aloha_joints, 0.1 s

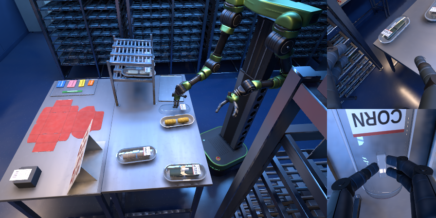R joints -9 10 68 -34 -91 -53, 517 -214 58, 17 1 -99, 35 93 7, 9, tips 0 -12 144, 12 14 146, -12 14 146. L joints -6 -43 140 11 -45 81, 381 248 324, 73 46 -51, 32 -88 -34, 116, tips 0 68 146, 12 -66 147, -12 -66 147. Torso joints 833. Base. Camera 1182 935 1289, -31 -65 -69, -90 43 0
[-0.112, -0.756, 2.450, 0.185, -0.791, 1.418, 0.92, 0.000, 0.068, 0.146, 0.012, -0.066, 0.147, -0.012, -0.066, 0.147, -0.163, 0.173, 1.187, -0.602, -1.592, -0.926, 0.07, 0.000, -0.012, 0.144, 0.012, 0.014, 0.146, -0.012, 0.014, 0.146, 0.833, 0.000, 0.000, 0.000]

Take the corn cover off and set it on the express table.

[-0.112, -0.756, 2.450, 0.185, -0.790, 1.418, 0.92, 0.000, 0.067, 0.146, 0.012, -0.066, 0.146, -0.012, -0.066, 0.147, -0.162, 0.191, 1.118, -0.598, -1.548, -0.899, 0.00, 0.000, 0.001, 0.138, 0.012, 0.001, 0.141, -0.012, 0.001, 0.141, 0.833, 0.000, 0.000, 0.000]
